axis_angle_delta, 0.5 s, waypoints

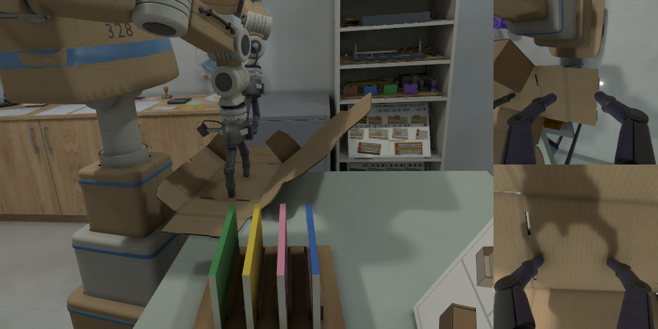R 337 -27 817, 0 1 -100, -8 100 1, 100, tips 0 -59 146, 0 58 147. L 268 259 864, 2 -31 -95, -6 95 -31, 60, tips 0 38 146, 0 -38 146. Base. Camera 683 -842 1169, -35 88 -33, 94 34 -7

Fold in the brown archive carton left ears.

right position: -0.1 -0.1 -1.0; rotation: -0.96 -0.07 -0.26 0.6; gripper: 10.7; thumb: 0.0 -0.1 0.1; index: 0.0 0.6 0.0
left position: -2.6 5.6 -2.2; rotation: -0.01 -0.95 0.31 8.2; gripper: 12.6; thumb: 0.0 3.6 0.0; index: 0.0 -3.5 0.0
base: 0.0 0.1 0.0
